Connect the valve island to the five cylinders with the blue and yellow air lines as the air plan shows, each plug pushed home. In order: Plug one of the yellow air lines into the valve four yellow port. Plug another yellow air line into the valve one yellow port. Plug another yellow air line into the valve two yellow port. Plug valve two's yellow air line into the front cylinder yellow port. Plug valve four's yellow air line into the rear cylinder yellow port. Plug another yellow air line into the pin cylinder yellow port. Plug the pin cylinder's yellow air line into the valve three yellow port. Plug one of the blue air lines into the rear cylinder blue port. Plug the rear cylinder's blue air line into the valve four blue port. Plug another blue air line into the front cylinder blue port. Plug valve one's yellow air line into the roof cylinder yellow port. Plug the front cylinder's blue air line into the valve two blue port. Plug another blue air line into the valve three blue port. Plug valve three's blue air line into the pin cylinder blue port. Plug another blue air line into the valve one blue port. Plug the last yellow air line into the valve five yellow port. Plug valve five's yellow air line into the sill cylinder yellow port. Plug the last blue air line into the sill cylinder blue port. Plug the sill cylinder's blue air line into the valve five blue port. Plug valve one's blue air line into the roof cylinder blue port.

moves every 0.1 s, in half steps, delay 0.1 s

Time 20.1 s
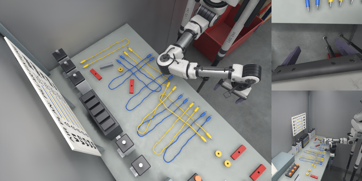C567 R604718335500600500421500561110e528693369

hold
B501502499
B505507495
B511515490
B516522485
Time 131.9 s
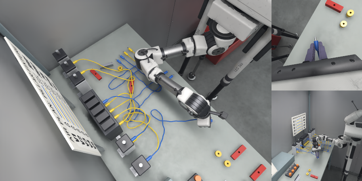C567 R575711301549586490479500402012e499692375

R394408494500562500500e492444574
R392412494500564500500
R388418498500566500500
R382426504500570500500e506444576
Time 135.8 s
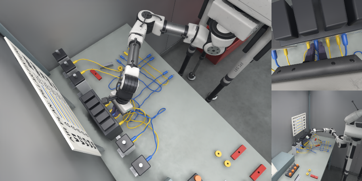C567 R462711308463588471438500578012e500669413

hold
hold
R502498500500498500514
hold
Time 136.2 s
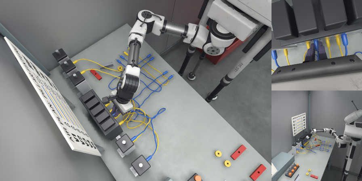C567 R462711308462587470438500578012e500670414

hold
hold
hold
hold
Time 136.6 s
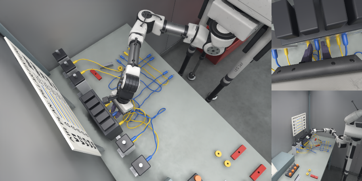C567 R462711308462587470437500578026e500670414

R502496502
R510478509
R521456519500498500500
R536440536500486500500e518474543
R547438553500470500500e526484568
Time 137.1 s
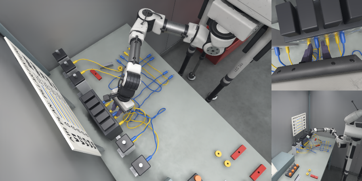C567 R464707310462587469437500577026e501668416

R551462565500448500500e531518586
R548494573500428498500e535550592
R544514576500418498500e537572588
R544518578500414500500e536578572
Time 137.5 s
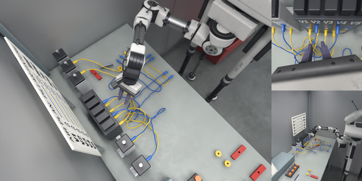C567 R474699322475587458414500552026e507670433

R546520579500414500500e533574556
R546520579500414498500e528562540
R546520581500412498500e524556529
R546520583500412498500e519544519
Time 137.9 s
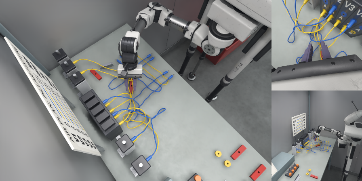C567 R483703339503587451400500494026e514685445

R547522587500414498500e519538519
R543522588500414500500e517510519
R543520588500412500500e522464531
R541518588500412498500e522424531
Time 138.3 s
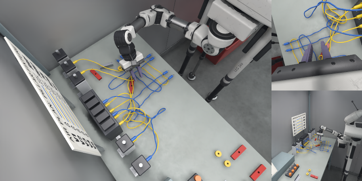C567 R493707356530587461422499437026e518692450

R539520590502414498500e525408527
R537520590502414498500e529404526
R539520590500416500500e531404518
R537518590500416500500e537396514
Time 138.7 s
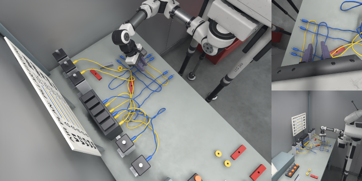C567 R501711375548587487474500404026e524675456

R535520592500414500500e538408508
R531520592502414498500e538424508
R527534586502420498500e533464516
R524548575500428500500e529504524
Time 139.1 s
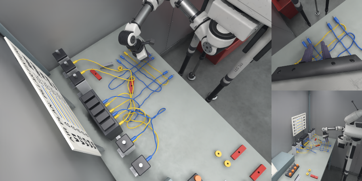C567 R508715394547587517534500406026e532656459

R515554549500452500500e517528523
R509552523500478500500e503526510
R502532506500494500500e498516504
R500512502500498500500
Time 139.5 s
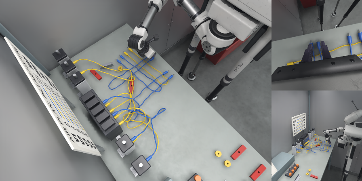C567 R512725406538587532565500424026e535659462

hold
hold
R500516496500502500496
R502532494e492512498
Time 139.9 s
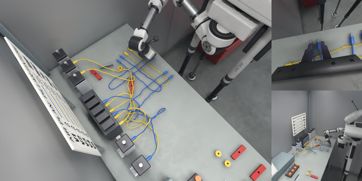C567 R512727406538586533565500424026e535660463

R502540494500502500500e490502493
R502540496500502500506e491488489
R500536496e491490489
R500528498500500502478
